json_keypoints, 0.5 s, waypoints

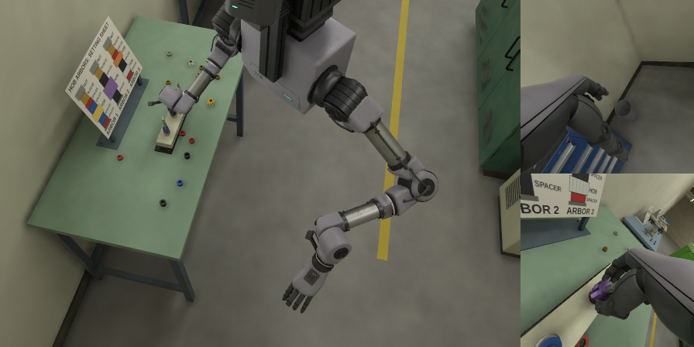R 141 -519 108, 0 0 -100, -64 -77 0, 37, tips 14 19 124, 23 71 125, 5 71 125, -12 42 56, -28 40 51. L 408 432 305, 0 0 -100, -100 0 0, 96, tips 15 12 123, 26 -105 124, 5 -106 125, -16 -106 122, -40 -102 103. Base. Camera 799 573 1677, -38 -32 -87, -69 73 3
{"right": {"points": [141.3, -518.7, 228.2, 159.5, -496.8, 108.1, 123.2, -540.8, 108.2], "thumb": [14.2, 18.9, 124.2], "index": [22.6, 71.2, 125.4], "middle": [5.0, 70.7, 125.2], "ring": [-11.7, 41.8, 56.1], "little": [-27.7, 39.9, 51.3]}, "left": {"points": [407.7, 432.1, 424.9, 349.7, 432.2, 304.9, 465.7, 432.2, 304.9], "thumb": [15.0, 12.0, 123.1], "index": [25.9, -105.4, 124.4], "middle": [5.0, -106.2, 125.3], "ring": [-16.1, -106.3, 121.7], "little": [-39.7, -102.0, 103.2]}, "base": [0.0, 0.0, 0.000]}

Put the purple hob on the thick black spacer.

{"right": {"points": [141.4, -519.6, 297.3, 159.3, -494.9, 177.3, 124.2, -544.8, 177.3], "thumb": [15.2, 17.5, 124.2], "index": [22.7, 74.4, 125.4], "middle": [5.0, 74.2, 125.3], "ring": [-11.7, 40.7, 60.1], "little": [-27.7, 38.9, 54.3]}, "left": {"points": [407.8, 432.0, 425.0, 349.9, 432.0, 304.9, 465.9, 432.0, 305.0]}, "base": [-0.1, -0.2, 0.000]}
